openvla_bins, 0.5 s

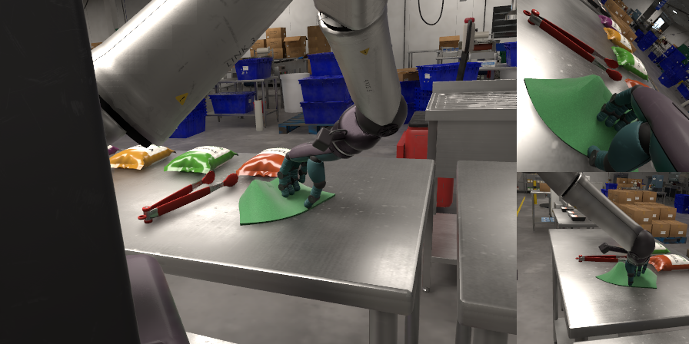R 77 47 818, -12 88 45, -69 -40 60, 36, tips 15 23 123, 21 74 125, 4 74 125, -12 75 122, -28 77 109. Camera 297, -7 -96 -27

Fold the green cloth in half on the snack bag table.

126 118 128 124 129 124 255 130 99 121 128 153 127 128 149 129 128 153 128 127 149 123
